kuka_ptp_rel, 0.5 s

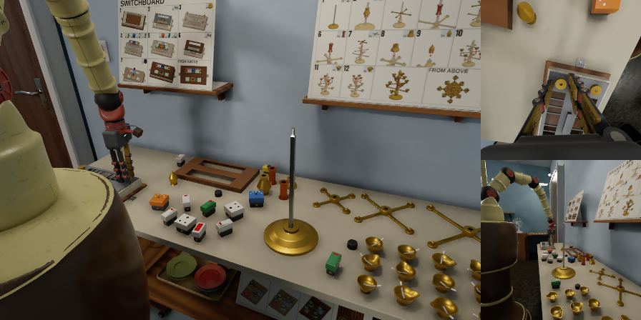R joints -21 38 38 78 0 25 -73, 576 215 65, 0 0 -100, -100 -8 0, 34. Torso joints 340. Base. Camera -246 -476 593, 85 28 -45, 28 -96 -5

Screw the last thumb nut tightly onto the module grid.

PTP_REL {A1 -0.06, A2 -0.13, A3 0.14, A4 -0.12, A5 0.17, A6 0.10, A7 -64.14}
